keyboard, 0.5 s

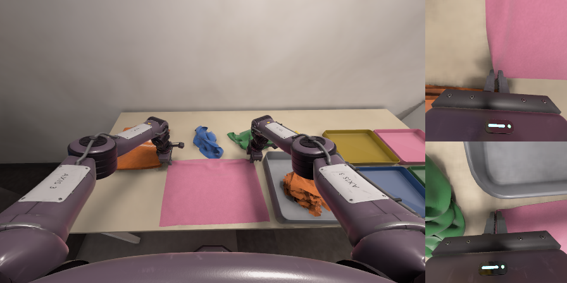R 224 737 471, 0 100 0, 0 0 -100, 4. L -240 736 457, 0 100 -1, 0 -1 -100, 7. Base. Head 0 50. Camera 752, 0 77 64, 100 0 0

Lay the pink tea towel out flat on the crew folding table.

R> a1 w5 z28 L> f1 w5 z27
